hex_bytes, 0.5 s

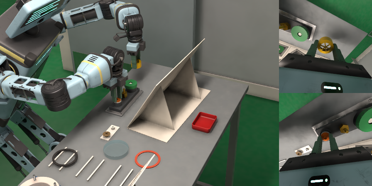R -149 1138 1631, 0 100 -1, 64 0 77, 24. L -63 1089 1836, 0 100 0, 29 0 96, 47. Base. Camera 1205, -3 57 82, 100 4 0

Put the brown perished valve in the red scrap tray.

7A77596D4800800800C9380379D801800800800AAA800800800
